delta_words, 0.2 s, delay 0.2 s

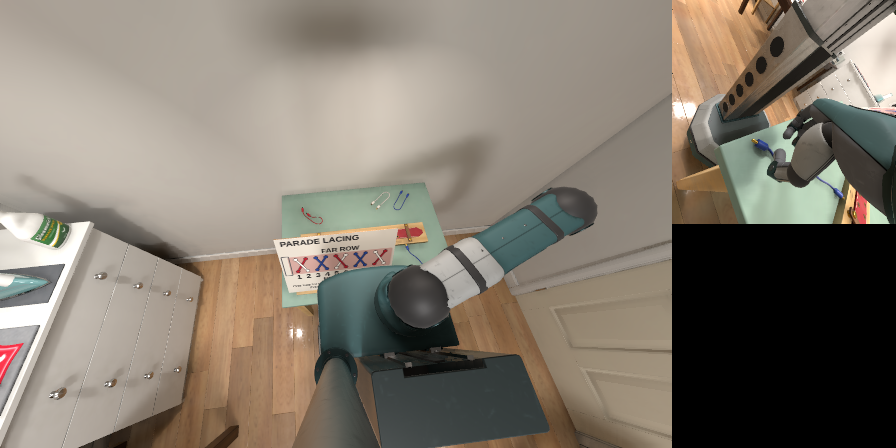R 464 940 223, -6 99 8, -81 0 -58, 11, tips 18 29 106, 18 65 108, 6 44 74. Base. Head -6 63. Camera 965, 0 89 45, 100 0 0

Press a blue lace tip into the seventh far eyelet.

R down 6 away 1 close 4t500505500i500495500m500500499 B500500500
